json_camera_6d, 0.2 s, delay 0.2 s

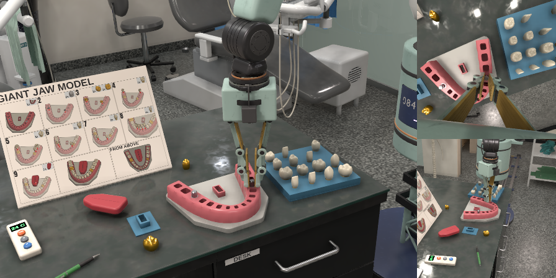R 105 90 1186, 7 89 44, 99 -1 -12, 13. Base. Camera 689, -6 -89 -45
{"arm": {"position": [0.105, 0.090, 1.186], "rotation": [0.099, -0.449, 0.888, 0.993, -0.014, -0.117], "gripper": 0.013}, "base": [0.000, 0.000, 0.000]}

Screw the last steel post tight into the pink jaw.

{"arm": {"position": [0.105, 0.090, 1.186], "rotation": [0.097, -0.448, 0.889, 0.993, -0.015, -0.116], "gripper": 0.045}, "base": [0.000, 0.000, 0.000]}
